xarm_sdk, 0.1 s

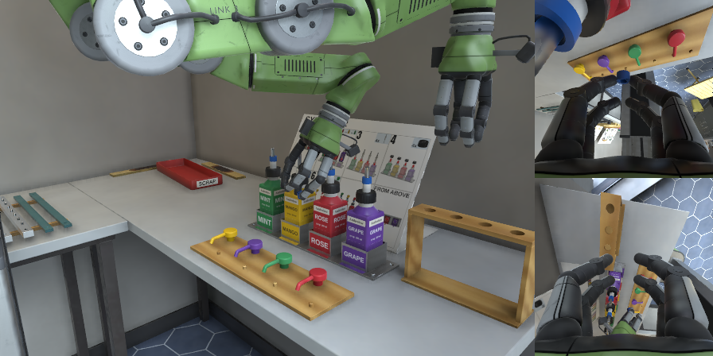R 571 -305 1100, 0 0 -100, -95 -30 0, 29, tips 18 -22 147, 18 22 147, -18 23 147, -18 -22 147. L 450 -27 969, -48 16 -86, -28 -96 -2, 15, tips 18 14 147, 18 -17 147, -18 -12 146, -18 10 146. Base. Camera -41 -700 1220, 51 82 -27, 84 -54 -3
right.set_servo_cartesian([570.7, -305.5, 1099.9, -179.9, 0.0, -72.4])
right.set_gripper_position(192)
right.move_thumb(18.1, -22.3, 146.7)
right.move_index(18.4, 22.2, 146.5)
right.move_middle(-18.4, 22.6, 146.8)
right.move_ring(-18.4, -22.3, 146.5)
left.set_servo_cartesian([450.2, -26.7, 969.4, -178.4, 30.4, -15.3])
left.set_gripper_position(99)
left.move_thumb(18.5, 13.7, 147.1)
left.move_index(18.4, -17.1, 147.2)
left.move_middle(-18.4, -12.4, 146.1)
left.move_ring(-18.4, 9.9, 145.7)
base.move(0.0, 0.0, 0.0)

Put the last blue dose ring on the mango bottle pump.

right.set_servo_cartesian([570.1, -304.7, 1100.4, -179.9, -0.1, -72.4])
right.set_gripper_position(194)
right.move_thumb(18.1, -22.3, 147.0)
right.move_index(18.4, 22.4, 146.9)
right.move_middle(-18.4, 21.9, 146.9)
right.move_ring(-18.4, -22.1, 146.5)
left.set_servo_cartesian([479.6, -19.1, 1002.3, -180.8, 29.8, 0.1])
left.set_gripper_position(1)
left.move_thumb(18.5, 11.3, 146.8)
left.move_index(18.4, -12.0, 145.6)
left.move_middle(-18.4, -12.2, 146.0)
left.move_ring(-18.4, 9.8, 145.7)
base.move(0.2, 0.1, 0.0)
